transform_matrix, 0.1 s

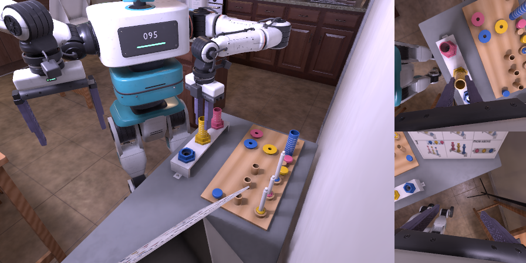R 393 -299 247, 0 0 -100, 0 -100 0, 128. L 364 87 120, -1 0 -100, 96 27 0, 31. Base. Camera 960 -245 626, -69 36 -62, 46 89 0
right matrix: 1.000 -0.002 0.000 0.393 -0.002 -1.000 0.000 -0.299 0.000 0.000 -1.000 0.247; gripper: 0.128
left matrix: -0.273 0.962 -0.005 0.364 0.962 0.273 0.001 0.087 0.003 -0.005 -1.000 0.120; gripper: 0.031
base: 0.000 0.000 0.000

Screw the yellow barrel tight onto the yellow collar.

right matrix: 1.000 -0.001 0.001 0.393 -0.001 -1.000 0.000 -0.299 0.001 0.000 -1.000 0.247
left matrix: -0.273 0.962 -0.001 0.364 0.962 0.273 -0.006 0.088 -0.006 -0.002 -1.000 0.120; gripper: 0.046
